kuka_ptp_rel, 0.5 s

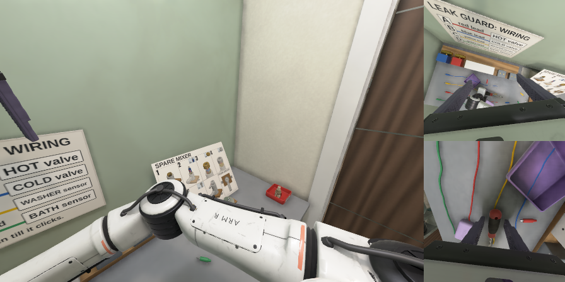R joints 86 -11 -103 66 -91 93 -8, 424 50 24, -2 -28 -96, 100 -8 0, 56. L joints 124 7 -81 48 98 -106 65, 568 63 458, 31 -8 -95, 33 -93 19, 128. Torso joints 393. Base. Camera 136 -66 554, 66 -67 -33, -71 -70 0

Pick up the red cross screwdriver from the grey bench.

R: PTP_REL {A1 -0.80, A2 0.29, A3 -0.66, A4 0.00, A5 -0.55, A6 -0.80, A7 -0.08}
L: PTP_REL {A1 0.00, A2 -0.04, A3 -0.01, A4 -0.07, A5 -0.01, A6 0.00, A7 -0.03}
